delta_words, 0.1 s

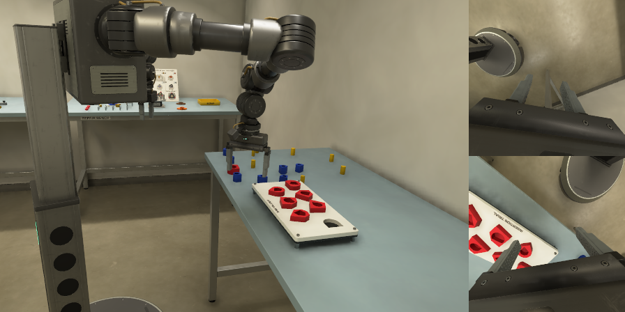R 57 380 1033, 0 100 0, -92 0 40, 110. L -405 351 1634, 0 100 0, 43 0 90, 56. Base. Camera 1357, 1 31 95, 100 -4 0

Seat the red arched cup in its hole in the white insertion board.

R right 1 down 1 away 1 tipaway 0 L right 1 B507500561
